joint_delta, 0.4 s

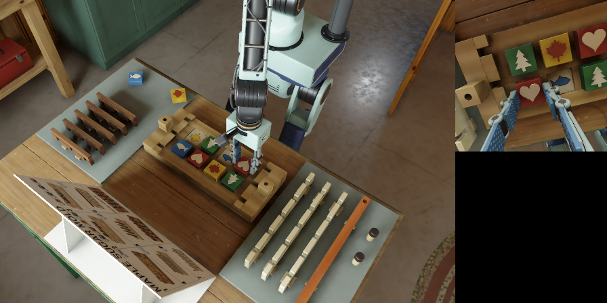R joints -10 29 14 120 -12 33 32, 415 155 64, 0 0 -100, 1 -100 0, 45. Torso joints 405. Base. Camera 935 483 999, -46 -34 -82, -61 79 1

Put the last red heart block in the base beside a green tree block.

R499503499501499495501492 B500500500
